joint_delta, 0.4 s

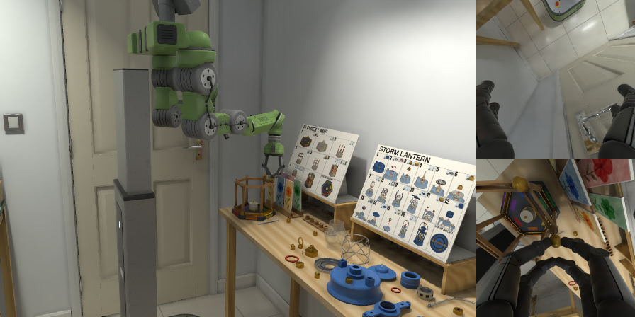R joints -26 6 72 16 41 -129 104, 504 -13 999, -9 -15 -98, 85 -53 0, 11, tips 18 -12 146, 18 15 146, -18 5 146, -18 -6 146. L joints 46 -6 89 27 56 -143 -22, 399 525 1094, 0 0 -100, -85 53 0, 126, tips 18 96 131, 18 -96 133, -18 -97 133, -18 96 132. Torso joints 841. Base. Camera -366 -1543 1431, 41 89 -20, 91 -41 2

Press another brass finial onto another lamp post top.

R498503492501497507497489t500512495i500482492m500484492r500516492 L501501500500501500500499i500499499m500500500r500500500 B500500500
